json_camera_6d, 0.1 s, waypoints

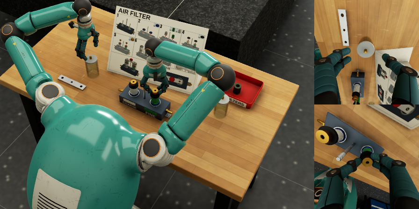R -10 -60 1831, 0 64 77, 100 -7 6, 22, tips 0 -20 145, 12 17 145, -12 20 146. L -293 -235 1952, 1 64 77, 50 -67 55, 74, tips 0 46 146, 12 -45 146, -12 -45 146. Base. Camera 2337, 0 -64 -77
{"right": {"position": [-0.010, -0.060, 1.831], "rotation": [-0.086, -0.764, 0.639, 0.996, -0.066, 0.055], "gripper": 0.022, "thumb": [0.000, -0.020, 0.145], "index": [0.012, 0.017, 0.145], "middle": [-0.012, 0.020, 0.146]}, "left": {"position": [-0.293, -0.235, 1.952], "rotation": [-0.864, -0.385, 0.326, 0.504, -0.666, 0.549], "gripper": 0.074, "thumb": [0.000, 0.046, 0.146], "index": [0.012, -0.045, 0.146], "middle": [-0.012, -0.045, 0.146]}, "base": [0.000, 0.000, 0.000]}

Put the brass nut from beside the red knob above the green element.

{"right": {"position": [-0.010, -0.059, 1.831], "rotation": [-0.571, -0.630, 0.527, 0.821, -0.439, 0.365], "gripper": 0.032, "thumb": [0.000, -0.025, 0.145], "index": [0.012, 0.025, 0.146], "middle": [-0.012, 0.025, 0.146]}, "left": {"position": [-0.293, -0.236, 1.952], "rotation": [-0.861, -0.385, 0.332, 0.508, -0.661, 0.552], "gripper": 0.075, "thumb": [0.000, 0.046, 0.146], "index": [0.012, -0.046, 0.146], "middle": [-0.012, -0.046, 0.146]}, "base": [0.000, -0.001, 0.001]}
